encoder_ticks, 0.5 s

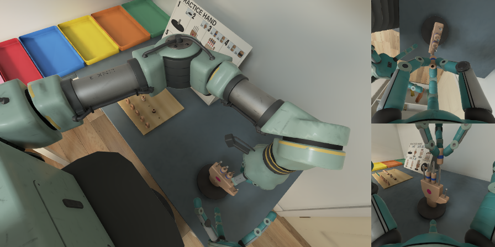R joints -26 42 -11 141 48 -12 109, 357 -147 164, 76 64 0, 56 -66 -50, 142, tips 0 -109 127, 96 55 129, -96 55 129. L joints 91 -5 -79 88 -134 126 94, 420 -118 233, 0 0 -100, 70 71 0, 11, tips 0 14 146, 12 -7 146, -11 -6 146. Torso joints 361. Base. Camera 199 -54 690, 38 29 -88, 75 -65 11
1749,2521,1926,3647,2594,1915,3283,142,0,-109,127,96,55,129,-96,55,129,3082,1996,1153,3053,524,3483,3116,11,0,14,146,12,-7,146,-11,-6,146,361,0,0,2048

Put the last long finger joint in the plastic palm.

1749,2521,1926,3647,2594,1916,3283,142,0,-109,127,95,55,129,-95,55,129,3072,1996,1148,3056,519,3476,3120,0,0,8,143,2,-2,140,-3,-2,142,361,0,0,2048
